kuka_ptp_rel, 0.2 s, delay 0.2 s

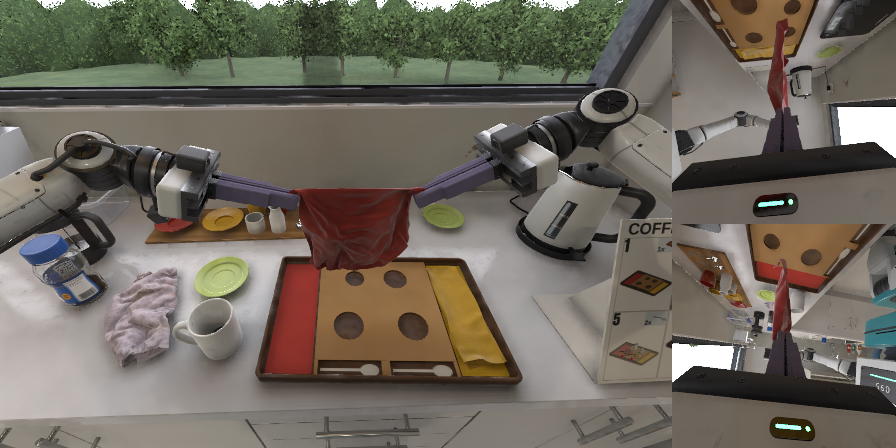R joints 71 53 -53 80 131 -82 116, 512 -165 292, -2 89 -46, -100 -2 0, 2. L joints 72 50 -64 93 -43 55 -60, 511 50 296, 6 -95 -31, 100 7 0, 2. Torso joints 400. Base. Head -3 39. Camera 156 -5 530, 78 -4 -63, -5 -100 0

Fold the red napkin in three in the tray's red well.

R: GRIP(0.2)
L: GRIP(0.0)
